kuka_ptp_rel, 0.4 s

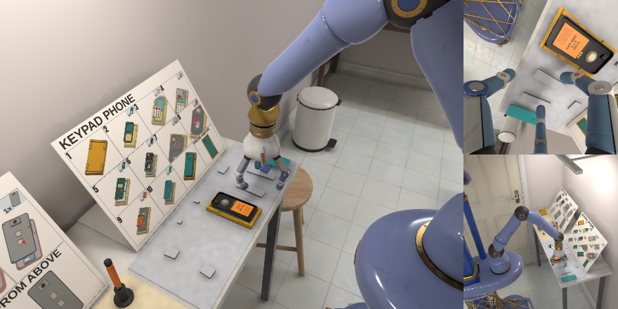R joints 3 34 -6 109 5 38 -12, 499 -57 861, 0 0 -100, 100 0 0, 82, tips 0 -54 147, 38 22 145, -42 24 147. Torso joints 524. Base. Camera 264 512 1467, 37 -66 -65, -88 -48 -1

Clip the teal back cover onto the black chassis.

PTP_REL {A1 4.29, A2 0.54, A3 0.00, A4 -0.92, A5 0.01, A6 0.38, A7 -4.25}
GRIP(62.5)
SET_thumb({thumb_x 0.0, thumb_y 8.6, thumb_z -2.5})
SET_index({index_x -2.5, index_y -1.6, index_z -1.6})
SET_middle({middle_x 5.4, middle_y -3.5, middle_z -5.0})
